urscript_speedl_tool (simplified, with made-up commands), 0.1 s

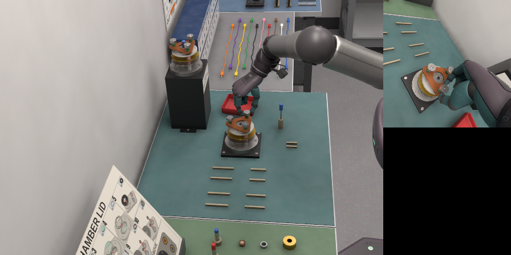R 96 1054 1482, 0 100 0, -93 0 -36, 13, tips 16 26 124, 16 64 126, 7 45 69, -10 42 62, -21 41 55. Base. Camera 1180, -5 60 80, 100 8 0

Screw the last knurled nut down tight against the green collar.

speedl(in_tool([0.000, 0.000, 0.000, 0.00, 0.00, 0.00]), a=5)
rq_move(234)
set_thumb([-0.049, 0.032, -0.001])
set_index([0.039, -0.037, -0.002])
set_middle([0.000, 0.000, 0.000])
set_ring([0.000, 0.000, 0.000])
set_little([0.000, 0.000, 0.000])
set_base([0.000, 0.000, 0.00])
